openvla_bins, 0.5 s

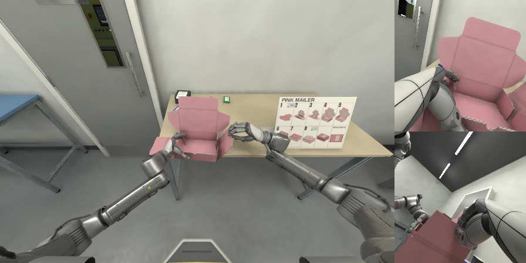R 178 22 682, -85 18 50, -46 -71 -53, 0, tips 19 50 128, 23 64 133, 7 68 133, -11 73 131. L -57 80 736, 76 15 63, 29 79 -54, 104, tips 8 19 128, 26 -120 130, 15 -125 128, -13 -123 127. Base. Head 0 45. Camera 637, 0 -71 -71

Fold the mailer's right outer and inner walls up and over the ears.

73 121 132 136 104 141 44 126 108 136 130 137 132 128 132 131 128 129 128 128 128 128 128 128 128 255 128 128 128 128 128 128 128 128 128 128 128 128 128 128 128 128 128
